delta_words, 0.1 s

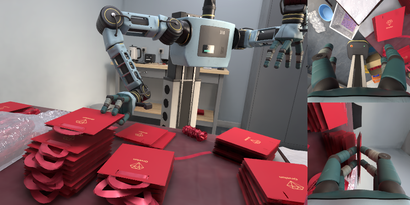R -119 193 580, -34 11 -94, -3 -99 -10, 1, tips 19 -8 130, 19 9 131, -19 9 130, -19 -8 130. L 458 19 731, 0 100 0, -87 0 -48, 112, tips 19 66 131, 19 -66 131, -19 -66 131, -19 66 131. Camera 1057, 2 25 97, 100 -6 0

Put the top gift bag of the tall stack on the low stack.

R right 10 up 1 near 3 close 1t500513494i500479489m500481490r500517491 L right 0 tipaway 0
